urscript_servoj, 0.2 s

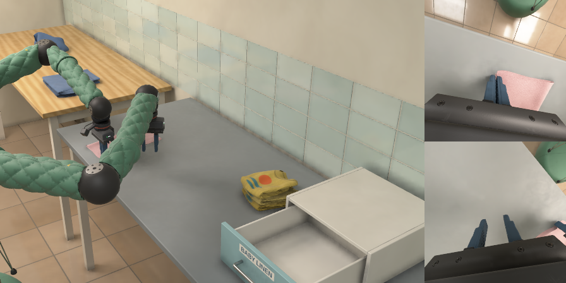R joints 99 63 -89 111 97 -97 -2, 710 -368 111, 0 0 -100, -77 64 0, 36. L joints 104 15 -102 109 99 -80 92, 621 -140 14, 0 4 -100, -1 100 4, 2. Torso joints 462. Base. Camera -135 -1909 1020, 53 72 -45, 81 -59 1
servoj([1.7319, 1.1017, -1.5446, 1.9365, 1.6886, -1.7011, -0.0370]) # right
rq_move(172) # right
servoj([1.8089, 0.2570, -1.7858, 1.9019, 1.7317, -1.3906, 1.6144]) # left
rq_move(250) # left
set_torso([0.462])
set_base([0.000, 0.000, 0.0000])

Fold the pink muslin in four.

servoj([1.8079, 0.2578, -1.7882, 1.9030, 1.7302, -1.3915, 1.6138]) # left
rq_move(255) # left
set_base([0.000, 0.000, 0.0002])
